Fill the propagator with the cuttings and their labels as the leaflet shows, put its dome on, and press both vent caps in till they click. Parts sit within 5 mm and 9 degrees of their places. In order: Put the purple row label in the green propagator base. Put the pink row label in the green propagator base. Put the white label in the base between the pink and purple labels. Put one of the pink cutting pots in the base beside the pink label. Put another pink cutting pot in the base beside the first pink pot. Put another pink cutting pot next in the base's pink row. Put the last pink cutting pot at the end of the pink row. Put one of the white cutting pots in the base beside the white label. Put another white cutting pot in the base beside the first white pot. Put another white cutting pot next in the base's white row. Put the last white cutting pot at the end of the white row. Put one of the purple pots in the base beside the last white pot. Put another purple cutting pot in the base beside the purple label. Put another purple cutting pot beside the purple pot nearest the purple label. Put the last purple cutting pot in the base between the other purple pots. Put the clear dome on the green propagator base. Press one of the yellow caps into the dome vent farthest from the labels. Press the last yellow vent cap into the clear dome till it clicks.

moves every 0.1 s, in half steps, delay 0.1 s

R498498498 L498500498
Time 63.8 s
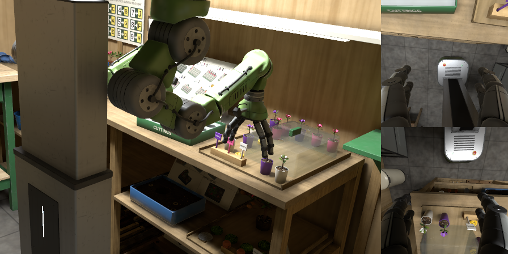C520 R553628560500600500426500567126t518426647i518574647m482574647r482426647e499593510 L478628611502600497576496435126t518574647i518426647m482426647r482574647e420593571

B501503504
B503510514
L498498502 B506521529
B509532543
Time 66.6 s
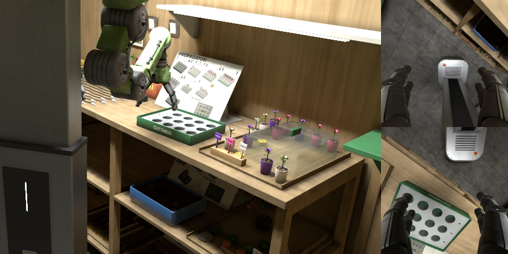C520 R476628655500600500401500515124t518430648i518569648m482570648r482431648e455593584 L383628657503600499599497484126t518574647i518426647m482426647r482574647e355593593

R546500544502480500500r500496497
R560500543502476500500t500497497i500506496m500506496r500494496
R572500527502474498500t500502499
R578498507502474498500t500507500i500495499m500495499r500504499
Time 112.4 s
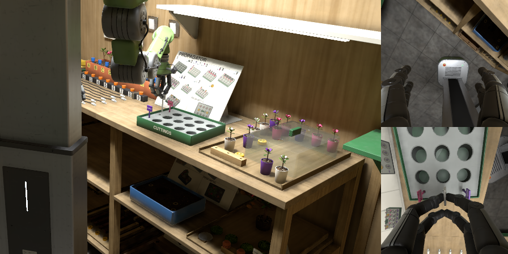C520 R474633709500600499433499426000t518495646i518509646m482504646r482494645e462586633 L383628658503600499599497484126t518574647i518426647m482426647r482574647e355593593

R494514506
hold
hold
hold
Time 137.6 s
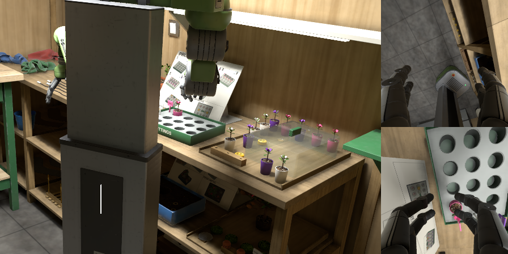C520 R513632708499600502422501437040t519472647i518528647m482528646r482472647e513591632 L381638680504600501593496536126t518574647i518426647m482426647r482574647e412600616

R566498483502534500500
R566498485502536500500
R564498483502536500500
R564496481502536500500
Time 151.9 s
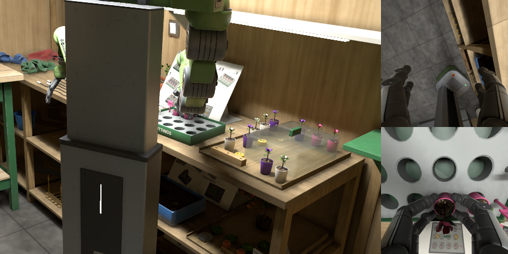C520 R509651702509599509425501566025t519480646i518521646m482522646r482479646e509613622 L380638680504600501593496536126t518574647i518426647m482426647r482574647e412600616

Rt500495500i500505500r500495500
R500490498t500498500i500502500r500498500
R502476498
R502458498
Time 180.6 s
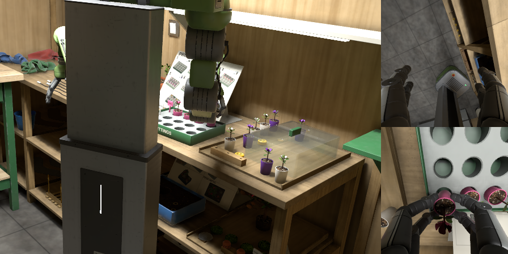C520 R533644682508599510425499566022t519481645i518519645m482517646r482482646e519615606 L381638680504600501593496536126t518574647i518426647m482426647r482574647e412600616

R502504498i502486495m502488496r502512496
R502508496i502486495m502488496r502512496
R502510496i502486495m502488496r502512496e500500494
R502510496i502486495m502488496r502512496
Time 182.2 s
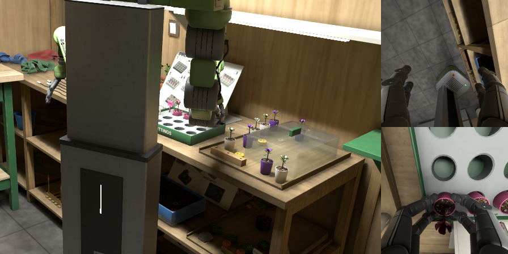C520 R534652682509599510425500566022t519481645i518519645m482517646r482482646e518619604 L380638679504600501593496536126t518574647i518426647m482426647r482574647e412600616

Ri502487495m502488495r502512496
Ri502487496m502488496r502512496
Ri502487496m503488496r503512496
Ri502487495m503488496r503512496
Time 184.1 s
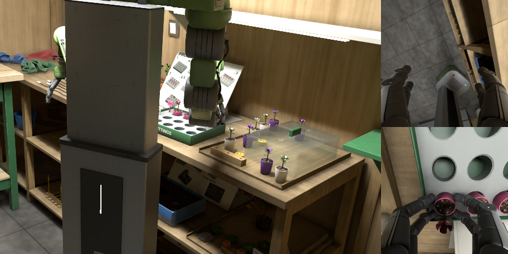C520 R534651682509599510425500566034t519475646i518525645m482523646r482476646e518619604 L381638680504600501593496536126t518574647i518426647m482426647r482574647e412600616

R502474496
R502466498m500501500r500499500
R502462498t500499500i500501501m500502500r500497500
R500460498t500498501i500502501m500503500
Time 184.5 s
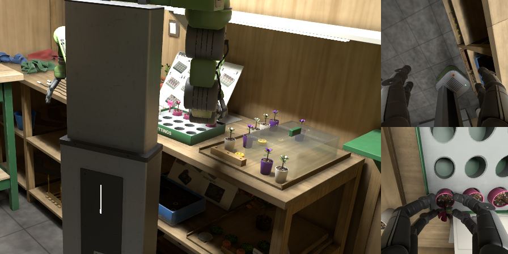C520 R534645681509599510425500566032t519476646i518524645m482524646r482477646e518616605 L381638680504600501593496536126t518574647i518426647m482426647r482574647e412600616

R500460498
R500456500
R502458500t500499500i500502500m500501500r500499500
R512464500
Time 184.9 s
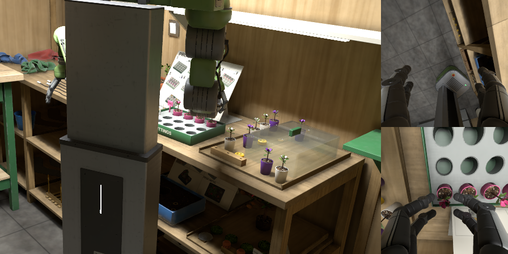C520 R534637682509599510425500566035t519474647i518526646m482526646r482474646e519611606 L381638680504600501593496536126t518574647i518426647m482426647r482574647e412600616

R524472498498498500500t500499500m500501500r500498500
R536482498498486500500
R542492498498474500500
R544500496498468500500t500499500
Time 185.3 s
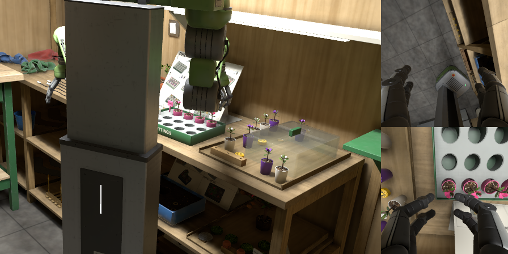C520 R539632682508599509421501561038t519473647i518527646m482527646r482473646e520606608 L380638680504600501593496536126t518574647i518426647m482426647r482574647e412600616

R542500496498466500500i500501500m500501500
R540500496498466500500
R540496498498466500500t500499500r500499500
R540496498498466500500
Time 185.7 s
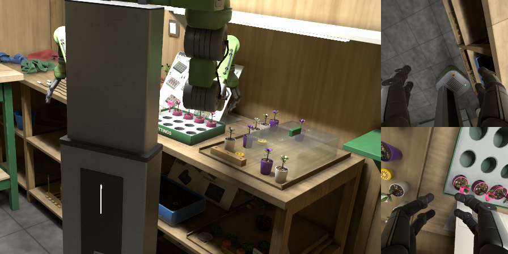C520 R547633682505599509408501540039t519472647i518528646m482528646r482472646e524604608 L381638680504600501593496536126t518574647i518426647m482426647r482574647e412600616

R542496498498466498500i500501500m500501500
R540498498496464498500
R540498498496466498500
R540498498498466500500
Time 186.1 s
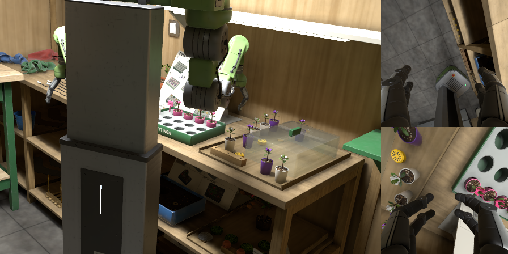C520 R555632682504600507401503516041t519472647i518529646m482528646r482472646e528601610 L381638680504600501593496536126t518574647i518426647m482426647r482574647e412600616

R540498498498466500500
R542498498498466500500
R542498498498466500500
R540498498498466500500
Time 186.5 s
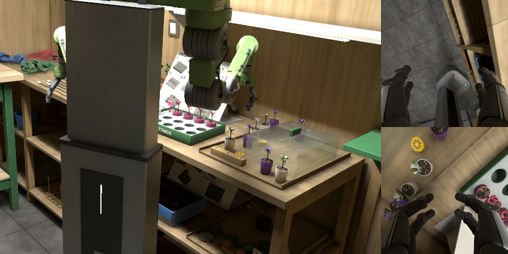C520 R563632682502600506400502491041t519472647i518529646m482528646r482471646e533598611 L381638680504600501593496536126t518574647i518426647m482426647r482574647e412600616

R538498498498466498500
R540498498498466498500
R542496498498466500500
R542496496498466500500
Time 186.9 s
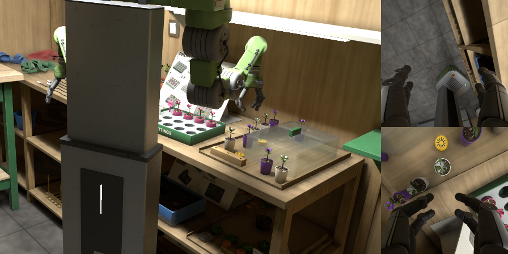C520 R571632683501600504406502467041t519472647i518529646m482528646r482471646e537595613 L381638680504600501593496536126t518574647i518426647m482426647r482574647e412600616

R540498496498466498500
R540498498498466498500
R540496500498466500500
R542496500498466500500
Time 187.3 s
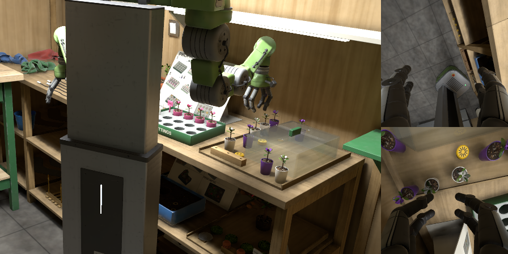C520 R579632682500600502417501445041t519472647i518529646m482528646r482471646e542591615 L381638680504600501593496536126t518574647i518426647m482426647r482574647e412600616

R540500500498468498500
R536504498498474498500
R528508498498480500500
R518508498
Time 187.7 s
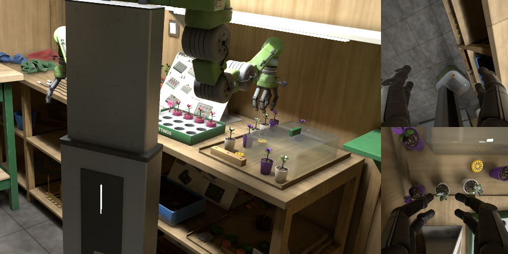C520 R587633683500600500430500429041t519472647i518529646m482528646r482471646e547586618 L381638680504600501593496536126t518574647i518426647m482426647r482574647e412600616

R512506496
R506502496
hold
hold
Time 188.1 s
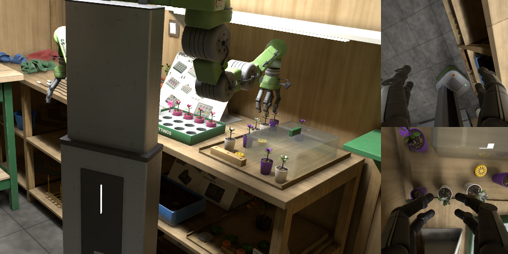C520 R590634682499600500432500427041t519472647i518529646m482528646r482471646e548586619 L381637679504600501593496536126t518574647i518426647m482426647r482574647e412600616

hold
R500500498
hold
R500504498
R498510498
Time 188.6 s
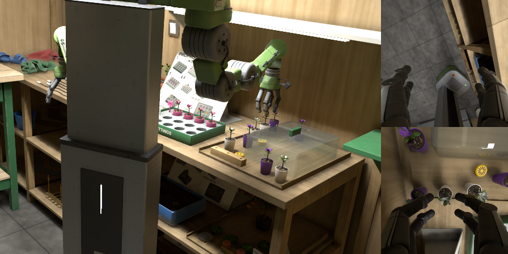C520 R590634683500600500432500427041t519472647i518529646m482528646r482471646e549586619 L381638680504600501593496536126t518574647i518426647m482426647r482574647e412600616

R496518496
R496524496
R498532496
R500536498
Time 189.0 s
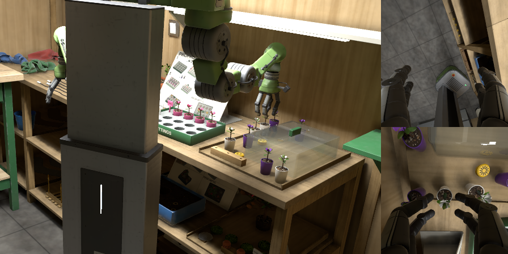C520 R589638682499600500432500427041t519472647i518529646m482528646r482471646e548588618 L381638680504600501593496536126t518574647i518426647m482426647r482574647e412600616

R500540498
R500538498502500498500
R500532498
R498528496
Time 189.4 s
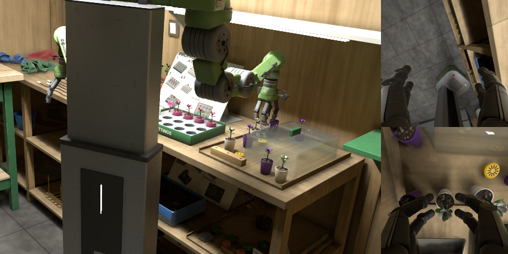C520 R589647682500600500432500427041t519472647i518529646m482528646r482471646e548593618 L381638680504600501593496536126t518574647i518426647m482426647r482574647e412600616

R500520498
R500516496
hold
hold
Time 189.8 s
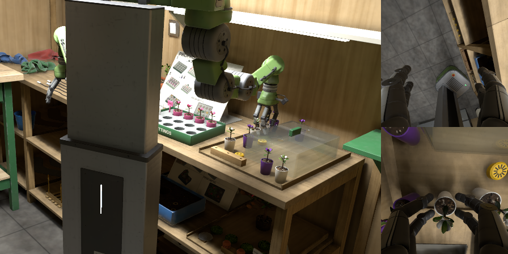C520 R589651682500600500432500427041t519472647i518529646m482528646r482471646e547595617 L381638680504600501593496536126t518574647i518426647m482426647r482574647e412600616

hold
Rt500506500i500495500m500495500r500505500
Rt500511500i500490500m500490500r500511500
Rt500512500i500489500m500489500r500511500
Rt499505500i500489500m500489500r500511500
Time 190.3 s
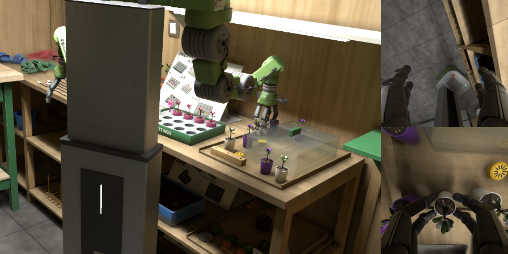C520 R589651682500600501432501427027t519480647i518523646m482522646r482478646e547595617 L381638680504600501593496536126t518574647i518426647m482426647r482574647e412600616

Rt499500500i500501500m500501500r500501500
Rt500505498i500495498m500495498r500505498
Rt500510496i500489495m500489495r500511495
Rm500488496
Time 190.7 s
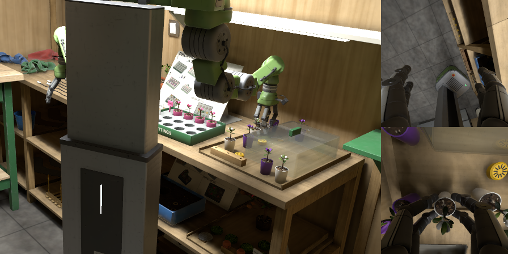C520 R589651682500600501432500427022t519482647i518520646m482520647r482481646e547595617 L381638680504600501593496536126t518574647i518426647m482426647r482574647e412600616

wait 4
R498498498
hold
hold
hold
R498484498
R498470496
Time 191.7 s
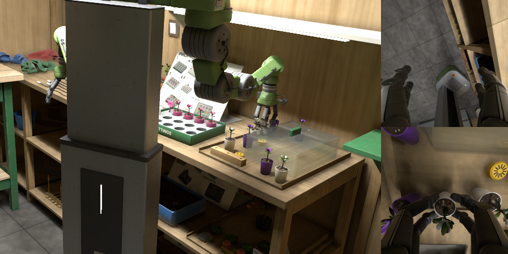C520 R589651682500600501432500427021t519483646i518519646m482519646r482482646e547595617 L381638680504600501593496536126t518574647i518426647m482426647r482574647e412600616

R498454496
R498444496
R498426498i500488496m500488496
R494416500t500509497m500487496r500511496
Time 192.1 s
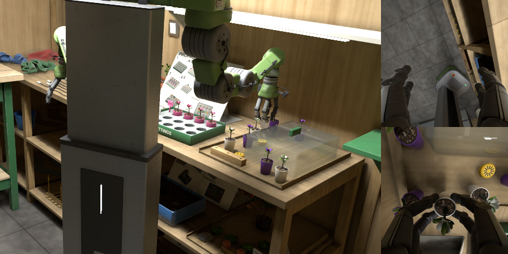C520 R589641682500600501432501427021t519483646i518519646m482519646r482482646e547592617 L381638679504600501593496536126t518574647i518426647m482426647r482574647e412600616

R476426504i500487496m500486495r500512496
R452446508t500510496i500485495m500485495r500514495
R430472509t499511496m500484494
R416488513498498500500
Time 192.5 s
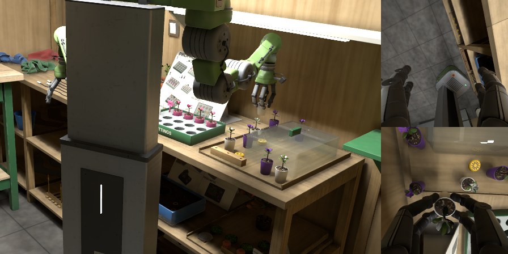C520 R583628683500600501432501427020t519483646i518519646m482519646r482482646e545585618 L381637679503600501593497536126t518574647i518426647m482426647r482574647e412600616

R410500515
R410500517
R412498515
R414498513500498502500
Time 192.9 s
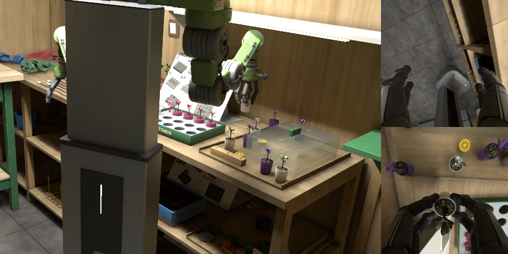C520 R564627687501600500432501426020t519483646i518519646m482519646r482482646e536587618 L381638680504600501593497536126t518574647i518426647m482426647r482574647e412600616

R414498511
R412498513e462492500 Le500502502
R410500513e462492502
R408498513e462498504
